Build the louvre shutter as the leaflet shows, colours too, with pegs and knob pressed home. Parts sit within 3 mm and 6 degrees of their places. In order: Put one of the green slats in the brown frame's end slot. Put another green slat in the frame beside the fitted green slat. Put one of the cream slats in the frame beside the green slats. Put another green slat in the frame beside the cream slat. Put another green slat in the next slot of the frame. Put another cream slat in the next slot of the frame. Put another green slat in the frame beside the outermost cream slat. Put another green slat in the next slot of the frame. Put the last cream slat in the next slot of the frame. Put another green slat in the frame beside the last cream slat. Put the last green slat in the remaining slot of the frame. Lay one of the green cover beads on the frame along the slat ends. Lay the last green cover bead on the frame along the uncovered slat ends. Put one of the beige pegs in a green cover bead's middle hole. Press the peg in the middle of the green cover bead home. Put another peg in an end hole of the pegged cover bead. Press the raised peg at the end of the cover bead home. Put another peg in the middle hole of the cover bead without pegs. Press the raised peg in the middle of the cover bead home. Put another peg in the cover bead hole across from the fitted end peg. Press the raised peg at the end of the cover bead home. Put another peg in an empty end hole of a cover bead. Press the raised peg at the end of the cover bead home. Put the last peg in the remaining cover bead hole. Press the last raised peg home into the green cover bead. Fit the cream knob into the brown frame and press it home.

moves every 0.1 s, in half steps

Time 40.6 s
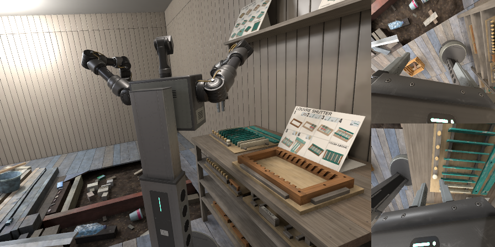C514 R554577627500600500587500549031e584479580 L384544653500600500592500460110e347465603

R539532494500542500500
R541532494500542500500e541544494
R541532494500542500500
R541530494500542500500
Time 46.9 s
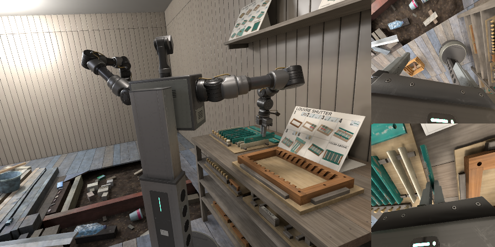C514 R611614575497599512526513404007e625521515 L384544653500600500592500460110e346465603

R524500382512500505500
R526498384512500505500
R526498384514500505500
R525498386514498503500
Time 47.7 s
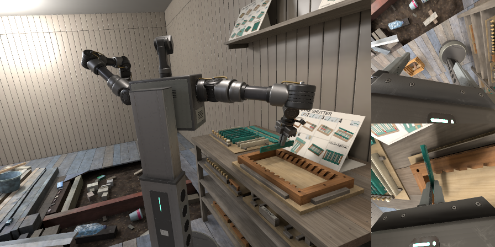C514 R620614530491595530526532409007e604535457 L384544652500600500592500460110e346465603

R512500383514498503500
R510498382514498503500
R508498382514498503500
R506498382514500505500
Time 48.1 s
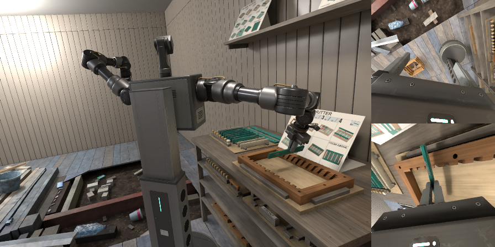C514 R622613510489592538526540412007e587536442 L384544653500600500592500460110e346465603

R506498382514500505500
R508498382514498503500e457464470
R512498381512498503500e472460483
R512498383510500503500e487460491
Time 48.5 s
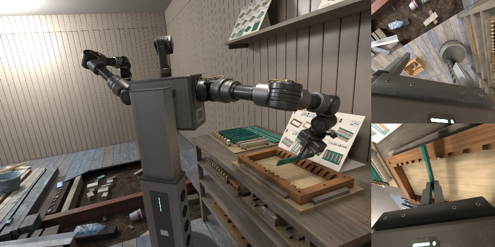C514 R624613484485587547525549417007e579530435 L384544652500600500592500460110e346465603

R514498381508500503500e502468498
R514498381508500501500
R516498381508498503500
R516500385508498503500
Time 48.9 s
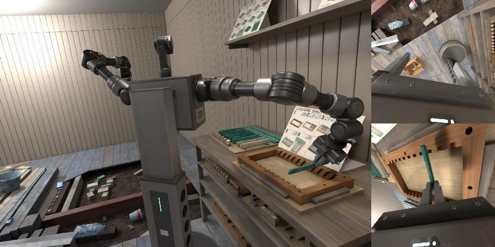C514 R627612461484584552525555420007e581524436 L384544652500600500592500460110e346465603

R516504403506500503500
R512508423506500503500
R509512451
R505512472500498500500
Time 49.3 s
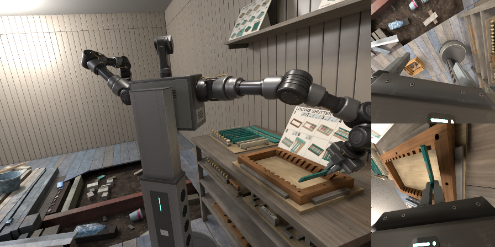C514 R629614448483582555524558422007e592524444 L384544653500600500592500460110e346465603

R501510490
R498506498
hold
R500502500
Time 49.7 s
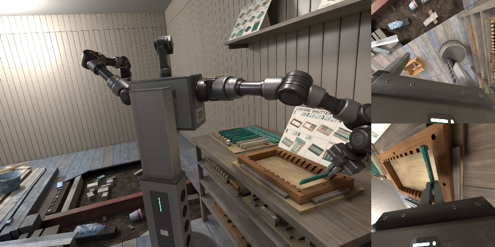C514 R629615446483582555525557422007e592525445 L384544653500600500592500460110e346465603

hold
hold
hold
R497512510
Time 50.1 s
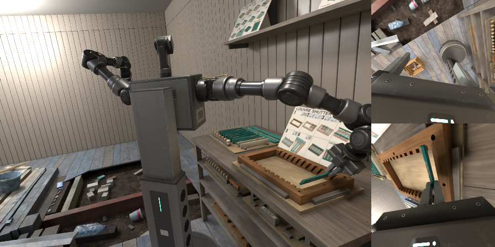C514 R629615446483582555525557422007e593526445 L384544653500600500592500460110e346465603

R496522518
R496528520
R496524518500502500500
R495520514
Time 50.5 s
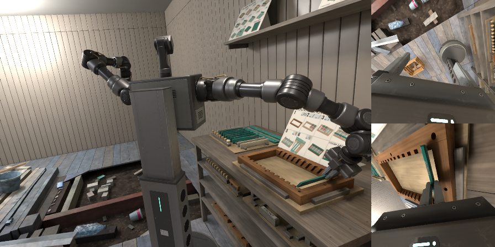C514 R628620450483582555524557422007e591528444 L384544653500600500592500460110e346465603

R495518514
R495520514
R496522516
R494526518
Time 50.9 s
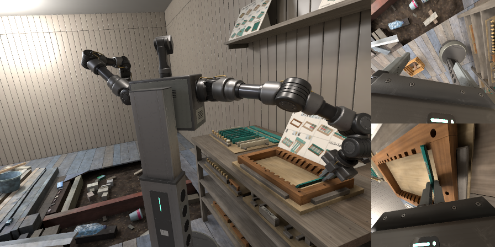C514 R627625453483582555524557422007e590531443 L384544653500600500592500460110e346465603

R494528520
R494524516
R497516512
R497508506
